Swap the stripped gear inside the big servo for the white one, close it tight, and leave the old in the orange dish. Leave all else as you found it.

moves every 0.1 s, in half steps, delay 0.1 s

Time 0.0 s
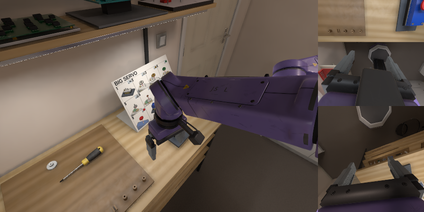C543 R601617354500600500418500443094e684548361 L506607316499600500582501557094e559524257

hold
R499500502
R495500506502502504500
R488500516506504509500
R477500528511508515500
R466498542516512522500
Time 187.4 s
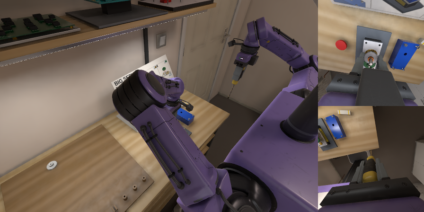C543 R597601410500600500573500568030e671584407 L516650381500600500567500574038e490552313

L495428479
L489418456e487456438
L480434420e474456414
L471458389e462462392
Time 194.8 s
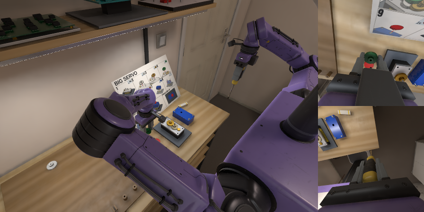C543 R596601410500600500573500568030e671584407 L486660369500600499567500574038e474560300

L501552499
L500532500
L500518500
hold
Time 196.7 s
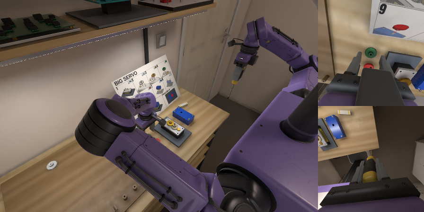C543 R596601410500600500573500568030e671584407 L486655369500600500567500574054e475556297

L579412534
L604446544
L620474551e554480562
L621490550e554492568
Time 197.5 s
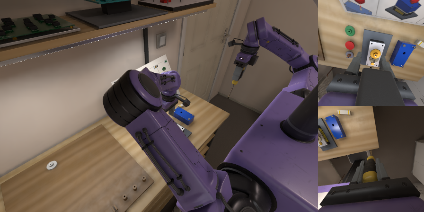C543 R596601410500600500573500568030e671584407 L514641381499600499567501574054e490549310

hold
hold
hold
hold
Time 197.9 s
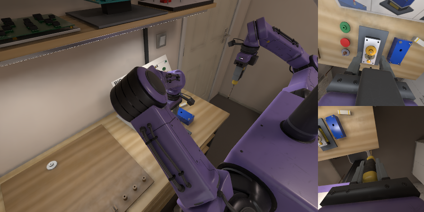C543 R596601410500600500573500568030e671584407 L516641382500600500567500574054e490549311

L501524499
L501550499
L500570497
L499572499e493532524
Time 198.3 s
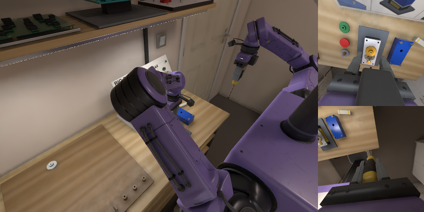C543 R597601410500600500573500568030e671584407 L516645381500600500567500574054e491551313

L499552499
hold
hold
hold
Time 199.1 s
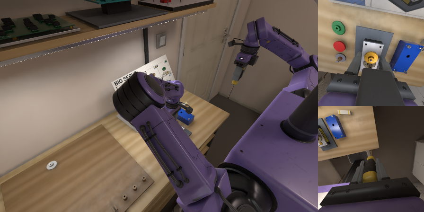C543 R596601410500600500573500568030e671584407 L516653381500600500567500574038e490554315

hold
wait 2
L500478500
L500454500
L500432500
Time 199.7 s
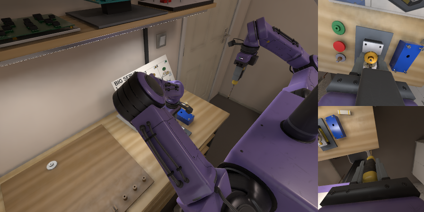C543 R596601410500600500573500568030e671584407 L516652381500600500567500574038e490553314

L496424493e498468468
L482424472e486466448
L466430446e473464424
L444450414e460468400
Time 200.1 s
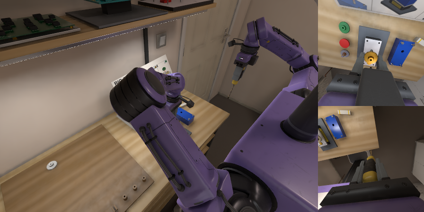C543 R597601410500600500573500568030e671584407 L515641380500600500567500574038e489548307

L430470388e449476382
L419488373e446486371
L415496366e447496361
L415504366e453506358
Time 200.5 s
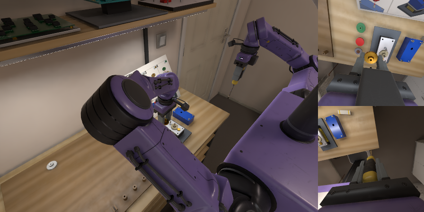C543 R596601410500600500573500568030e671584407 L504636364500600501567500574038e481545288

L419516370e457520362
L432548388
L447584411
L468618444e464550485
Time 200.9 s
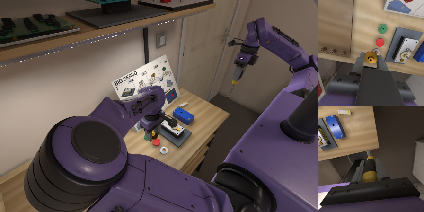C543 R596601410500600500573500568030e671584407 L492639345500600500567500574038e474548270

L484634471
L494626489500500500500
L498606496
L500580497
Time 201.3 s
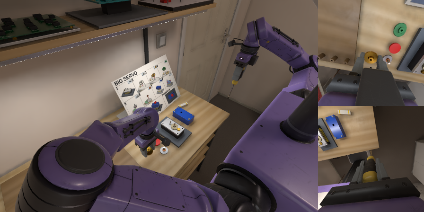C543 R596601410500600500573500568030e671584407 L489659340500600499567501574038e470556275

L503558497e488526527
L501534499
hold
L500506500
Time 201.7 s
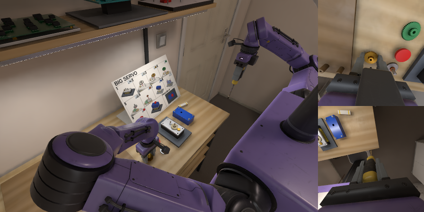C543 R596601410500600500573500568030e671584407 L489667339500600500567500574038e468559278

hold
hold
L500502500500500500515
hold
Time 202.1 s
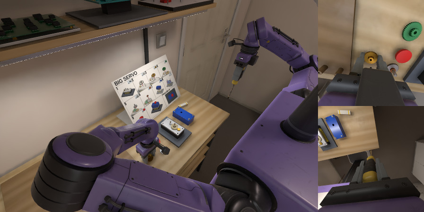C543 R596601410500600500573500568030e671584407 L489668339500600500567500574052e468559278

hold
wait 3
L500472500
L500442500
L500402500e517462450
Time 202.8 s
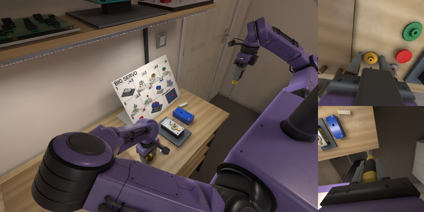C543 R596601410500600500573500568030e671584407 L489666340500600500567500574053e469557277

L504378504e524456446
L523374522e529452472
L545386548e536448515
L570420578e540454568
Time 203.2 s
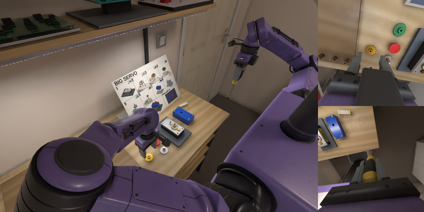C543 R596601410500600500573500568030e671584407 L490649341500600501567500574053e473550271

L587454600e543464608
L597482612e548478629
L604494616e553490636
L603500615e558500630
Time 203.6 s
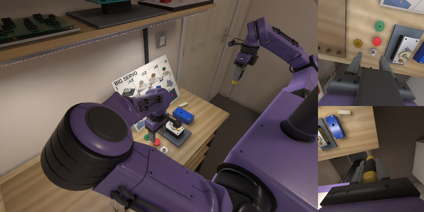C543 R596601410500600500573500568030e671584407 L502641356499600500567501574053e480545289

L600500609e559508620
L587500594e553512598
L570500575
L545500549
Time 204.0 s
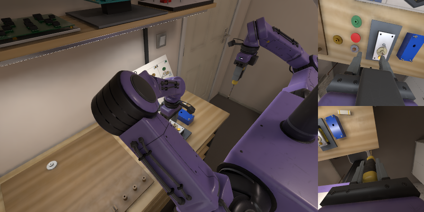C543 R596601410500600500573500568030e671584407 L517641372500600499567501574053e489546305

L523500525501500499500
hold
hold
hold
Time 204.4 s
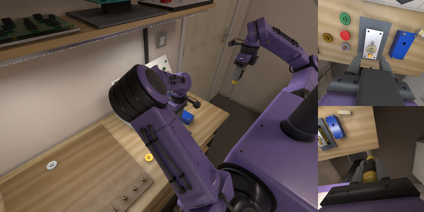C543 R596601410500600500573500568030e671584407 L521641376500600500567500574053e491547309

hold
L499520501
L497538500
L497558500
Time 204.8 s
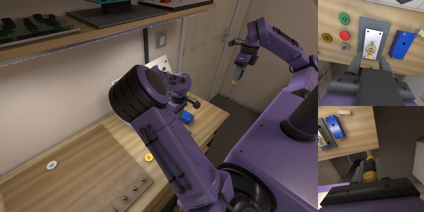C543 R597601410500600500573500568030e671584407 L521643377500600500567500574053e491548309

L499564501e496528524
L500564500e496530524
L500556500e496526521
L500538500
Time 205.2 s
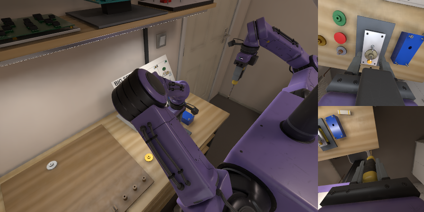C543 R596601410500600500573500568030e671584407 L521653377500600500567500574053e490552313

hold
hold
hold
hold
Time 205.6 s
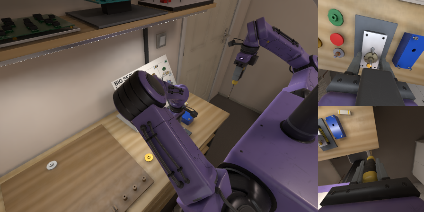C543 R596601410500600500573500568030e671584407 L521655377500600500567500574053e490553314

L501500499500500500460
L500500500500500500460
L500500500500500500460
L499500499500500500490
L499500499500500500490
L499500499500500500490
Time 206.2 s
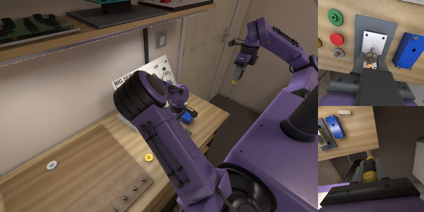C543 R596601410500600500573500568030e671584407 L521655377500600500567500574038e490553314

hold
L500500500
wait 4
L500478500
L500456500
L500434500
L498424496500498500500e499470469
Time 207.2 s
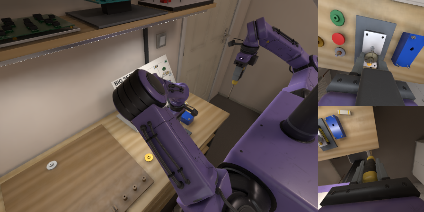C543 R596601410500600500573500568030e671584407 L521651377500600500567500574038e491551312

L488418489500494500500e493466458
L470418477500488500500e486466445
L438438455500482500500e471470426
L409462433500480500500e458478408
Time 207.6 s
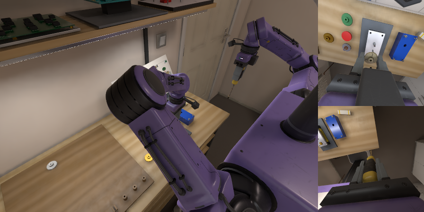C543 R597601410500600500573500568030e671584407 L517639374500600500563500577038e489545304

L389482416499478499500e450488396
L379494407499478499500e448498389
L376500404497478500500e451504387
L379502401499480501500e456510384
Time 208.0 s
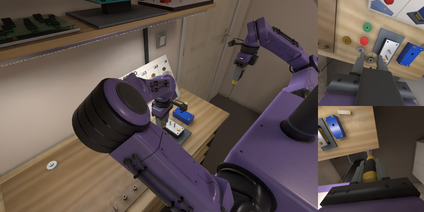C543 R596601410500600500573500568030e671584407 L500636361501600501554499584038e481544288

L380502399499480501500e462516381
L382502395499478501500e469522379
L383502394499478501500e476528377
L386502391497478500500e482534377
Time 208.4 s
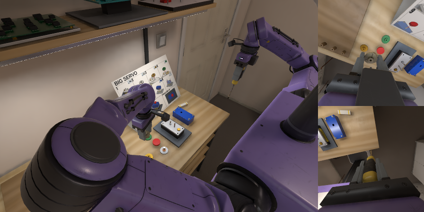C543 R596601410500600500573500568030e671584407 L481636346500600501544499590038e475547268

L387502389497478500500e489540379
L389502388497478500500e495546381
L389504388499480501500e500552387
L387504389499480501500e505558394
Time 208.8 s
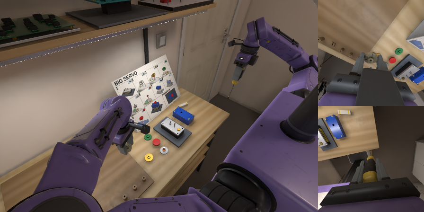C543 R596601410500600500573500568030e671584407 L464636329501600501533499594038e474554249

L384504392499478501500e506560406
L382504395497478500500e508558422
L379502398497478500500e498590429
L379502398497480500500e493636429
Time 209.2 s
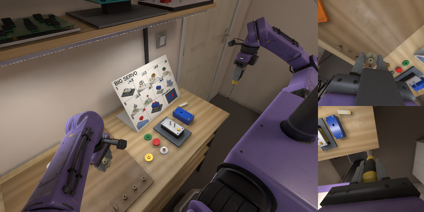C543 R596601410500600500573500568030e671584407 L446636313500600501522499597038e475564235

L384502392497478500500e491688434
L393504381497478500500e503696448
L405508368496476502500e518676461
L416508356496476502500e532628464
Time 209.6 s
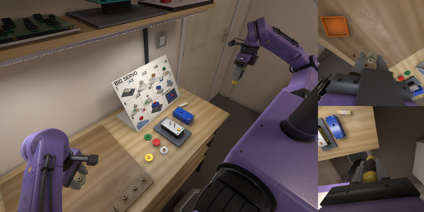C543 R596601410500600500573500568030e671584407 L429636297501600502512498599038e474593226

L426508352496476502500e536586468
L432510352496476502500e537550467
L439532367497478500500e532534472
L448558387497482500500
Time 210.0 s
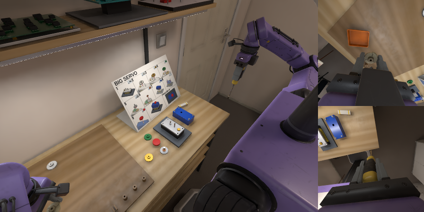C543 R597601410500600500573500568030e671584407 L419637276500600501500499600038e480604221

L466574423
L479576455
L491554480
hold
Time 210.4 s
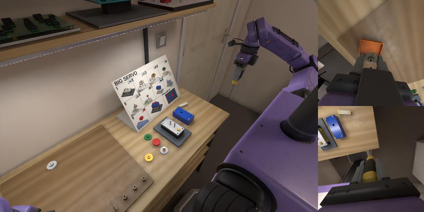C543 R596601410500600500573500568030e671584407 L414648266501600500495500600038e482609220

L500512497
hold
hold
hold
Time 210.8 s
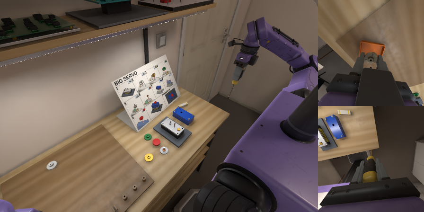C543 R596601410500600500573500568030e671584407 L414650266500600500495500600038e483610219

L502524504
L504546507
L506568506e506502494
L504574504e507508496
L501568501e506506497
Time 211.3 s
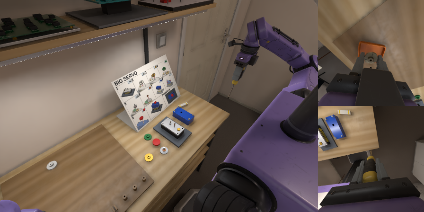C543 R596601410500600500573500568030e671584407 L415656267501600500495500600038e483610219

L501552501
L500534500
hold
hold
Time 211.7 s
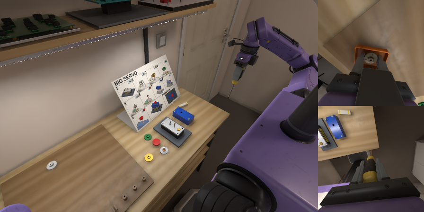C543 R596601410500600500573500568030e671584407 L415665267500600500495500600038e484611219

hold
hold
L500502500
L500502500500500500514
L500502500500500500508
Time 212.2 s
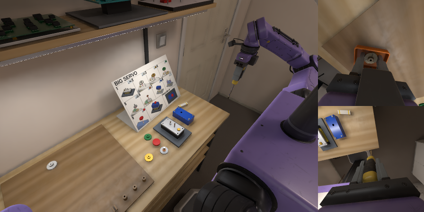C543 R597601410500600500573500568030e671584407 L415665267500600500495500600043e484611219

hold
hold
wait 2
L501474499
L499448501500502500500
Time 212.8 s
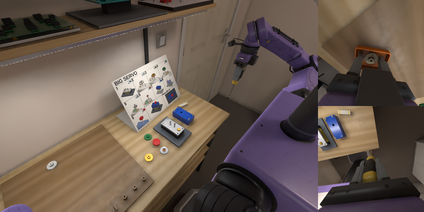C543 R596601410500600500573500568030e671584407 L415664267500600500495500600046e484611219

L493416513502508504500
L482402530502514510500
L465416563505520515500
L448444592505522515508
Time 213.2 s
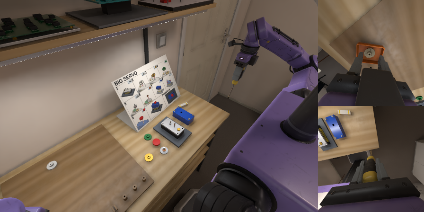C543 R596601410500600500573500568030e671584407 L413651270496600501501499600046e482606220

L435472612505522515500
L429486620503522517500
L425494622505522518500
L425496625503522520500
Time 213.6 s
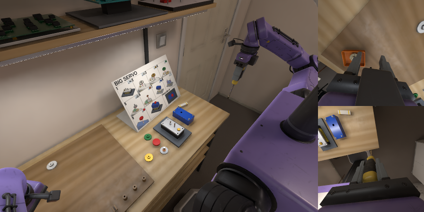C543 R596601410500600500573500568030e671584407 L403648288489599504513498599054e472586230

L424498626505522521500
L424498629503522520500
L424500632505522518500
L424500632505522518500
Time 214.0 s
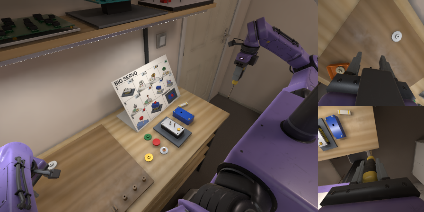C543 R596601410500600500573500568030e671584407 L391647307480598506524498597054e465574251

L429510626503520520500e476518629
L437520615503520520500
L455536584
L471546553
